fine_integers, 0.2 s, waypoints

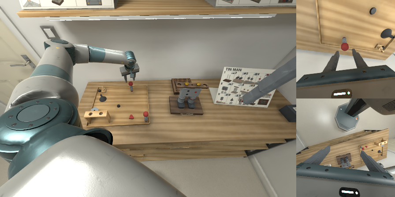R 410 -106 1360, -4 19 -98, -26 95 19, 128. L 606 591 939, 17 29 -94, -86 51 0, 54. Base. Head 36 51. Camera 117 47 1581, 51 37 -78, 59 -81 0
40955,-10627,136027,4141,-30887,-3064,12800,60620,59066,93923,-14061,24566,2491,5386,0,0,0,6339,8885

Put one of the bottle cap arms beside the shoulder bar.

40973,-10634,136020,4142,-30887,-3065,12800,60778,59083,92369,-14061,24566,2485,5386,4,1,3,6330,8883
